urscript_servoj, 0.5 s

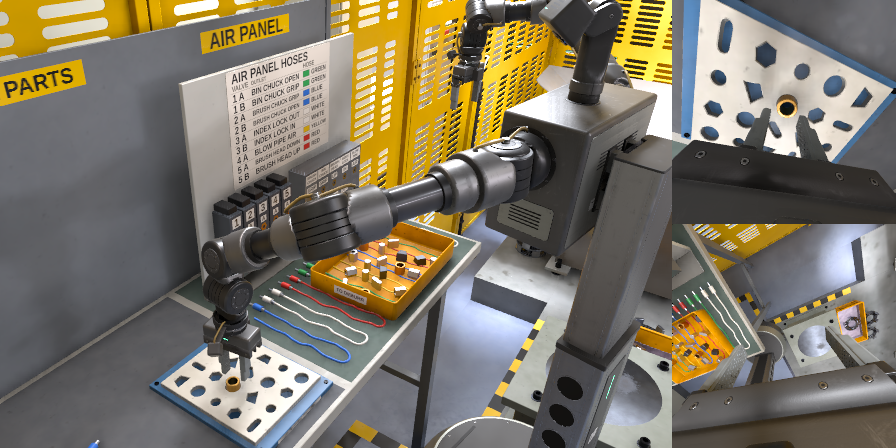R joints 129 36 -133 86 -75 32 132, 565 -385 366, 0 0 -100, 0 -100 0, 110. L joints 86 77 -120 72 -57 9 18, 371 695 63, 0 0 -100, 94 34 0, 37. Torso joints 855. Base. Camera -390 1188 936, 60 -62 -50, -71 -70 2
servoj([2.2530, 0.6253, -2.3227, 1.4969, -1.3064, 0.5577, 2.3091]) # right
rq_move(0) # right
servoj([1.5011, 1.3490, -2.0911, 1.2560, -1.0006, 0.1567, 0.3068]) # left
rq_move(169) # left
set_torso([0.855])
set_base([0.000, 0.000, 0.0000])

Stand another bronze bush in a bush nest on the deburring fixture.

servoj([2.2515, 0.6252, -2.3225, 1.4969, -1.3053, 0.5567, 2.3099]) # right
servoj([1.6359, 1.3895, -2.0326, 1.7171, -1.1748, -0.0456, 0.6660]) # left
rq_move(155) # left
set_base([0.000, 0.000, -0.0004])
